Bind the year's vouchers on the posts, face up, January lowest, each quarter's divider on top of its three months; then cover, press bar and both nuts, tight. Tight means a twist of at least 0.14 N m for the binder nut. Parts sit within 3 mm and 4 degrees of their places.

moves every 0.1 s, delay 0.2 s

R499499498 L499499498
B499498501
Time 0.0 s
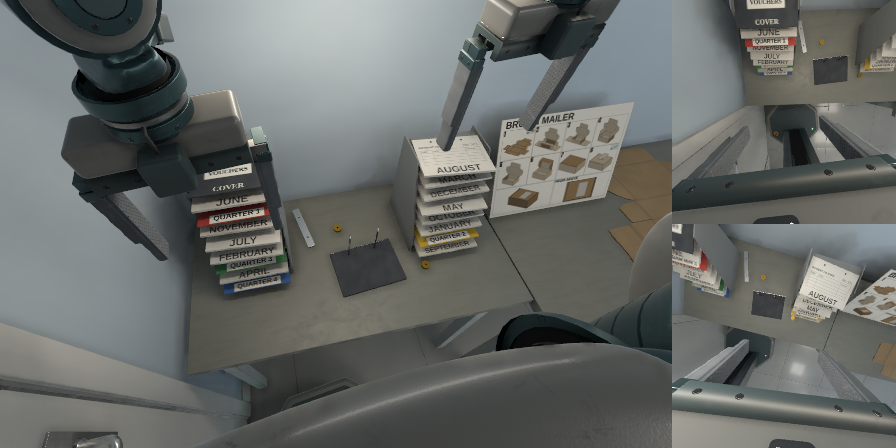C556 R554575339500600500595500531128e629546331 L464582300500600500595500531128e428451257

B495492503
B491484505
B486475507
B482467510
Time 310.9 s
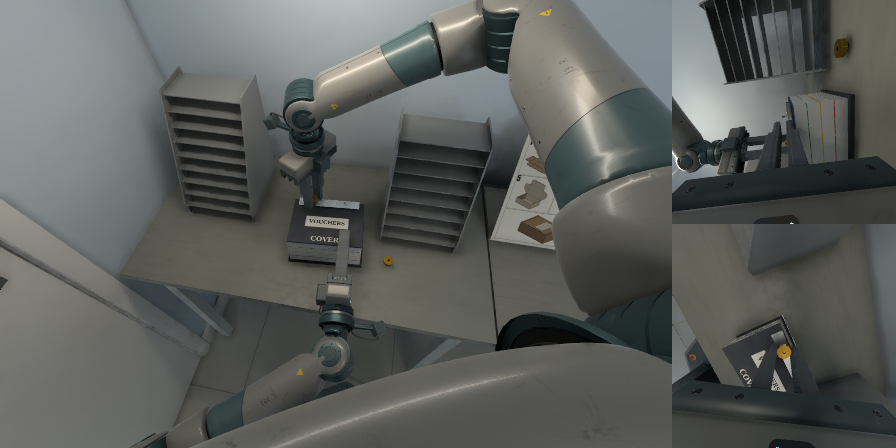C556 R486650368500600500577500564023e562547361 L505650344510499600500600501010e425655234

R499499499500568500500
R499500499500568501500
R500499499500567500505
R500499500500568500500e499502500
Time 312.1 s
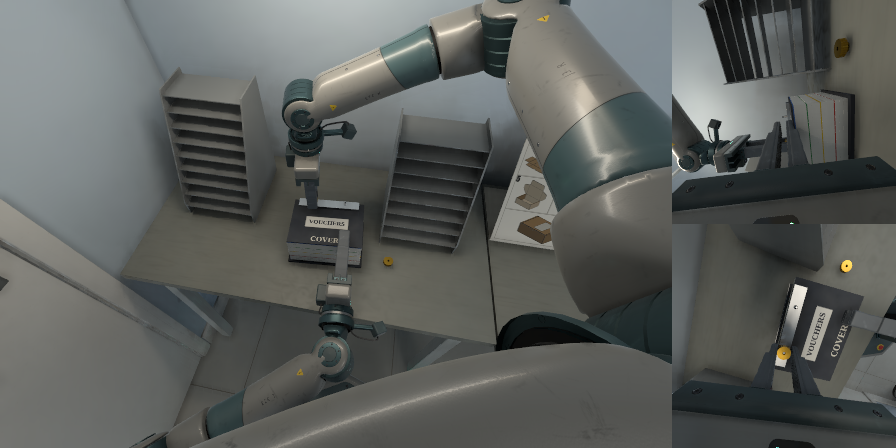C556 R485651368500600500490500401023e562549361 L505650344510499600500600501010e425654234

R501500500500568500500
R501500500500568500500
R501499500500568500505e500502500
R501499500500568500505
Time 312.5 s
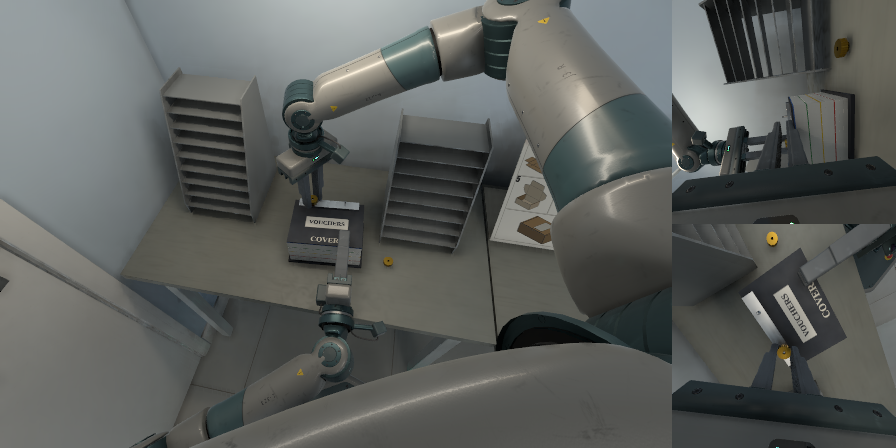C556 R485651368500600500420500439023e563549361 L505651344510499600500600501010e425654234

R501499500500568500500
R501499499500567500500e500502500
R501499499500567499505
R501499498500568500505
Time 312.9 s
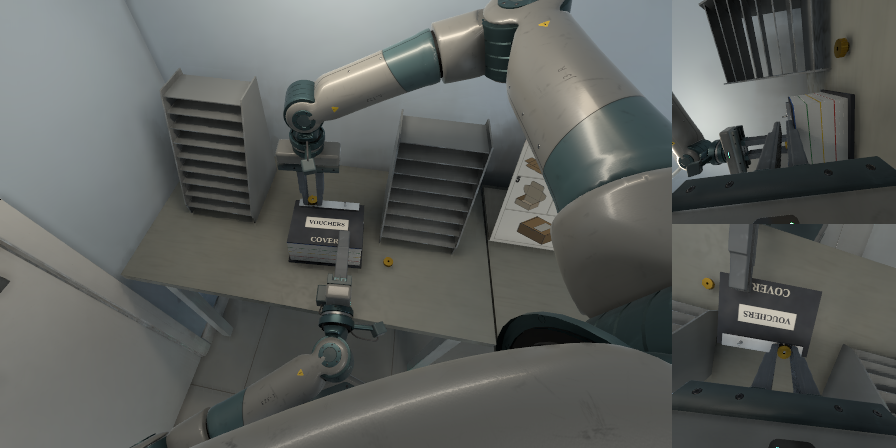C556 R486652369500600500402500517024e564551361 L505651344510499600500600501010e425654234

R500499498500568500500e500503500
R500499498500556500505
R500499499500534500500
R500500499500514500505
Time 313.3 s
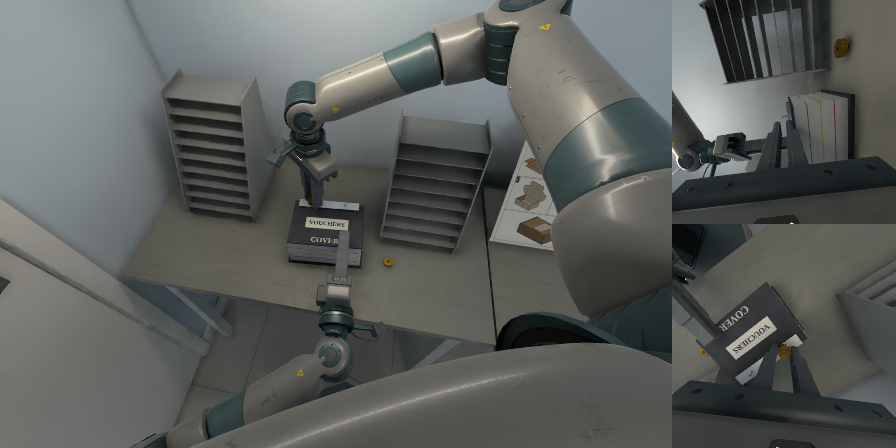C556 R486652369500600500445500584024e564551361 L505651344510499600500600501010e425654234

hold
hold
hold
hold
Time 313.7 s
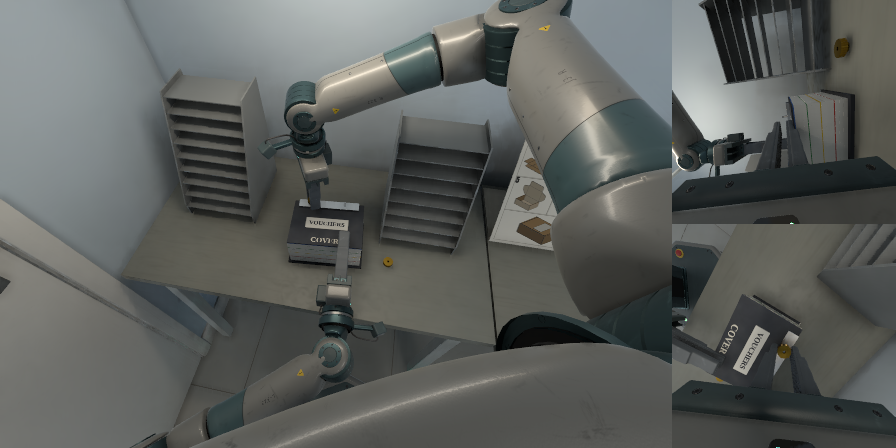C556 R486652369500600500472500596024e564552361 L505651344510499600500600501010e425654234

R499500499500500500514
R499500499500500500511
hold
R500498499
hold
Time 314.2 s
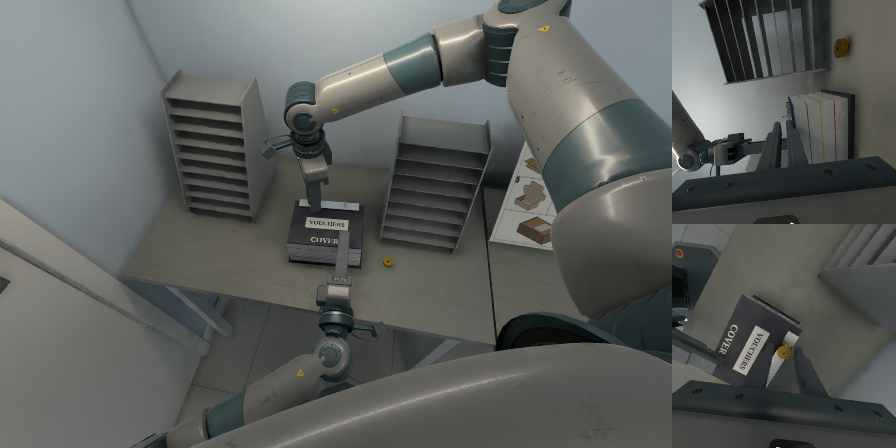C556 R486652368500600500472500596035e564552361 L505651344510499600500600501010e425654234

hold
hold
R500500499500479500500
R500500500500456500500
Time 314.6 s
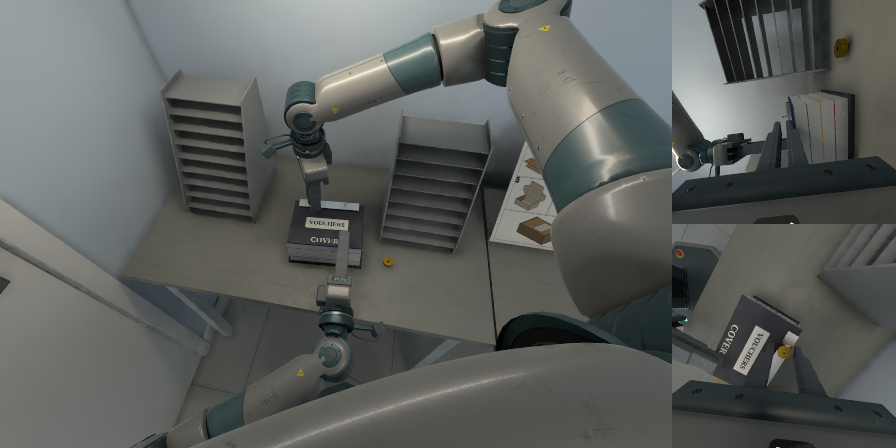C556 R486652368500600500472500596035e564552361 L505651344510499600500600501010e425654234

R499499500500440500500e497497500
R499499500500436500500 Le499503500
R499499499501435500500e496496500
R499500499501435500500 Le499508501
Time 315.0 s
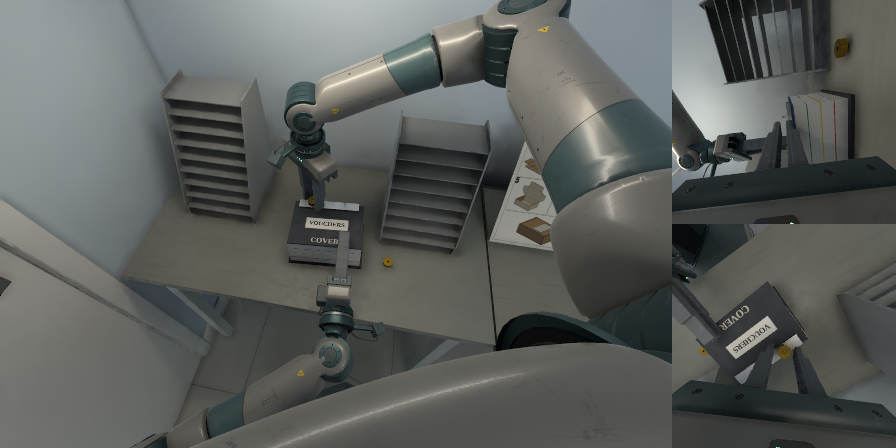C556 R486653369500600500429500570035e564553361 L505652344510499600500600501010e425655234

R499497500501435500500e497496500
R499500499500435500500 Le499507501
R499498499500435500500e497496500
R499500498500435500500
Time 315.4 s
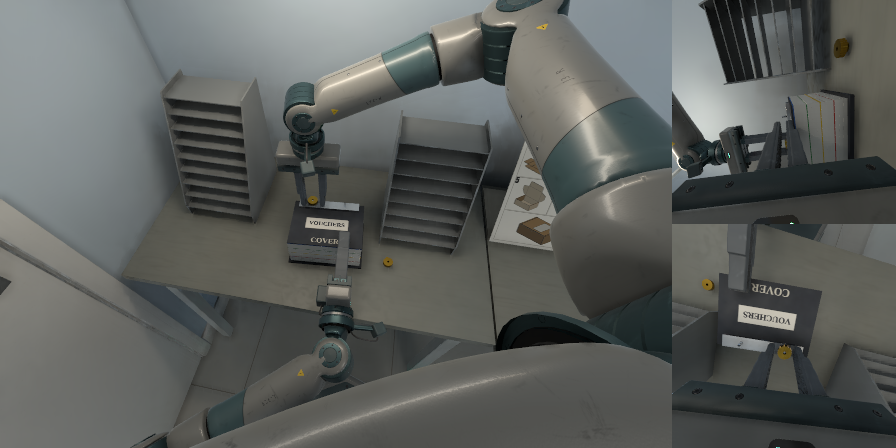C556 R486652369500600500401500489035e563551361 L505652344510499600500600501010e425654234

R499498499500435500500
R500500499500435500500
R500500499500435500500
R500500499500435500500e498498500
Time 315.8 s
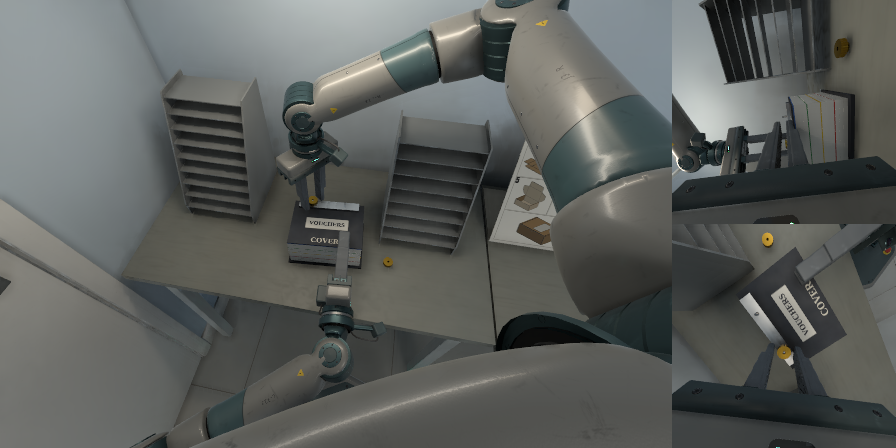C556 R485652368500600500431500428035e563550361 L505651344510499600500600501010e425654234

R500499498500435500500 Le500504500
R500499498500435500500
R500499498500435500500e498498500
R500498499500435500500
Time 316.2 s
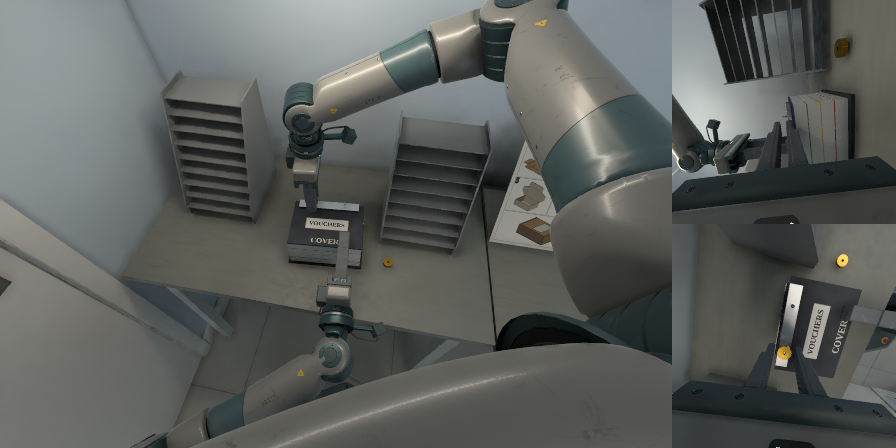C556 R485652368500600500503500400035e562549361 L505651344510499600500600501010e425654234

R500499499500435500500
R500500498500435500500
R500499498500435500500e499499500
R500499499500439500500
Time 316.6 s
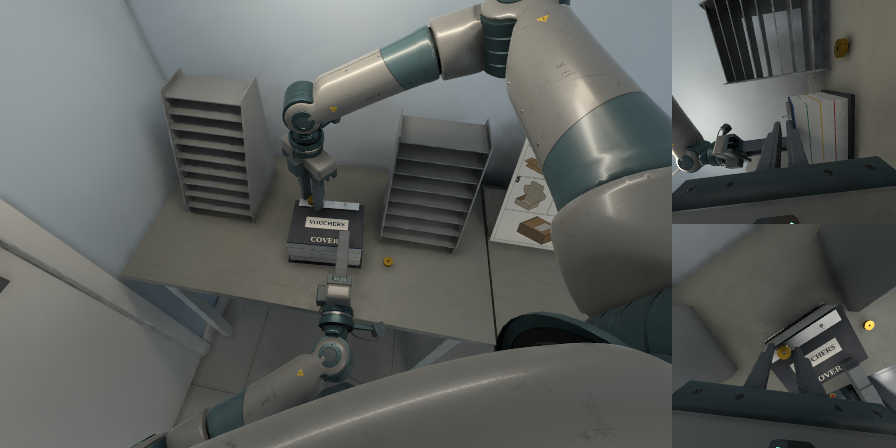C556 R486652368500600500573500432035e562549361 L505651344510499600500600501010e425654234

R500499499500457500500
hold
hold
hold
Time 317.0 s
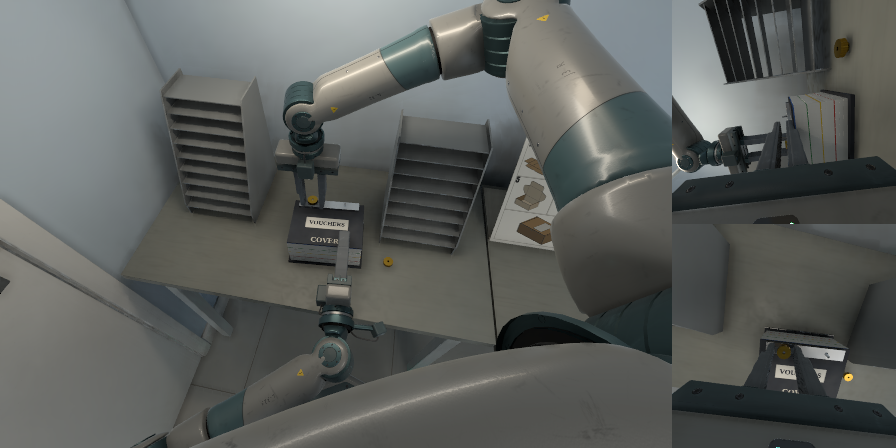C556 R486652368500600500600500490035e562548361 L505651344510499600500600501010e425654234

hold
R500499499501480500500
R501499499501461500500
R501499500500447500500e499498500
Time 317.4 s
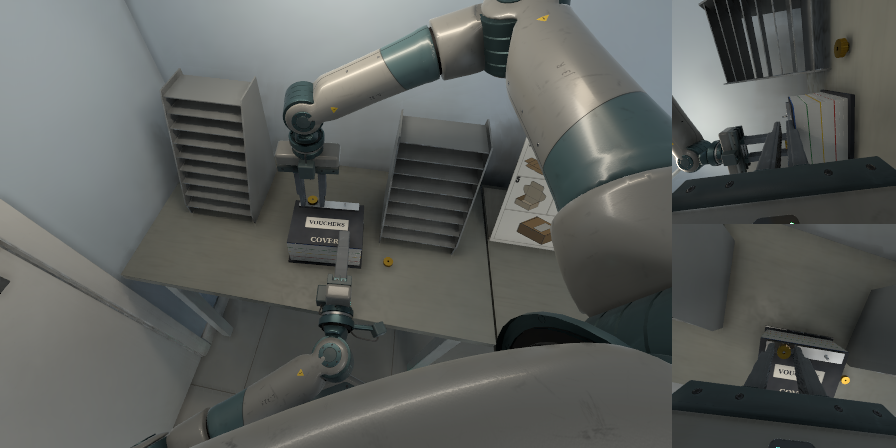C556 R486652368500600500600500494035e562548361 L505651344510499600500600501010e425654234

R501499500500444500500
R500499500500443500500
R500499499500443500500
R500499500500443500500
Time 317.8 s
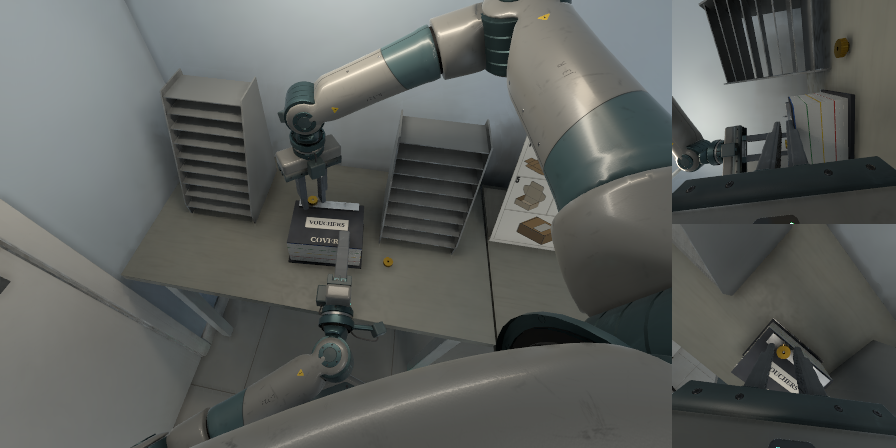C556 R486652368500600500585501553035e563548361 L505651344510499600500600501010e425654234

R500499500501446500500e497498500
R500499500501462500500
R500499499
hold
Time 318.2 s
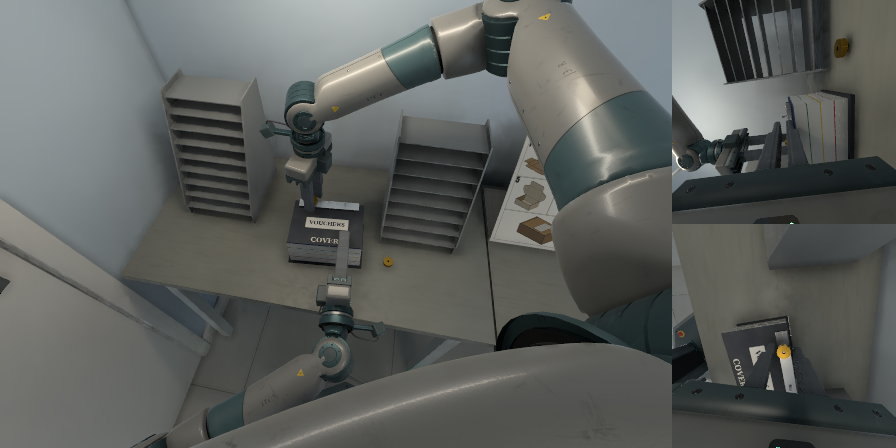C556 R486652368500600500534500594035e563548361 L505651344510499600500600501009e425654234

R500500499500499499495
hold
R500500499500500500495
hold
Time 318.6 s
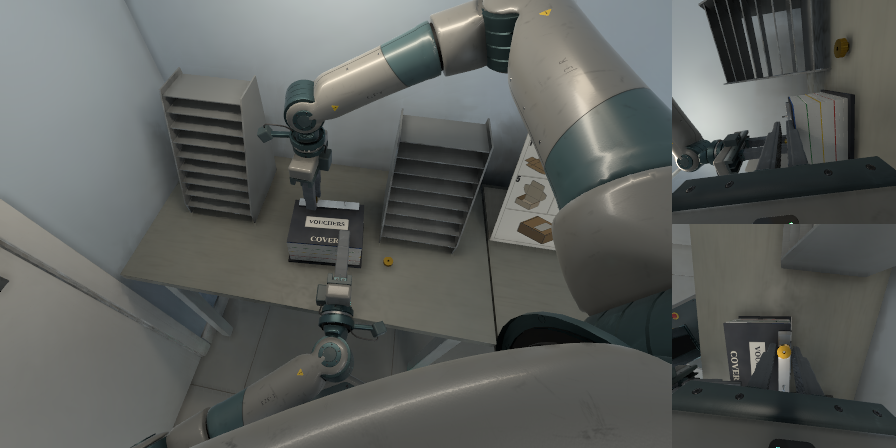C556 R486651368500600500524500597030e562547361 L505651344510499600500600501010e425654234

R500499499500500500495
hold
R500499499500504500500
R500499499500523500500
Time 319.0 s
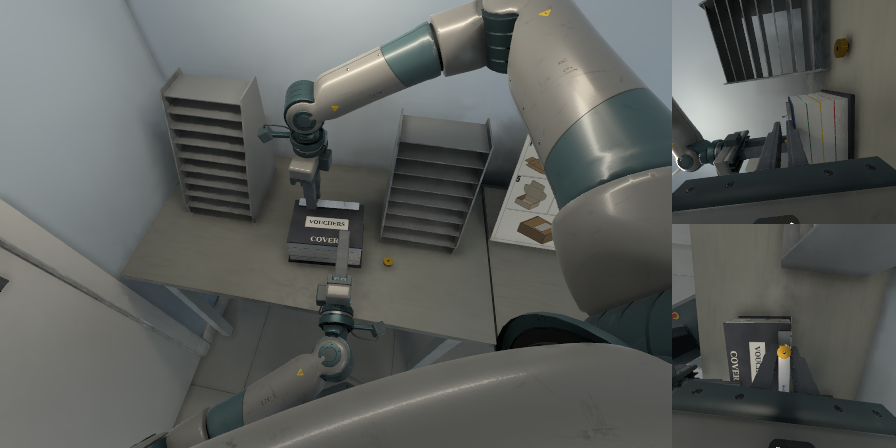C556 R486651368500600500524500597024e562547361 L505651344510499600500600501010e425654234

R500499499500545500495
R500499499500560500500
R499499499500566500505e499501500
R499499499501567500500
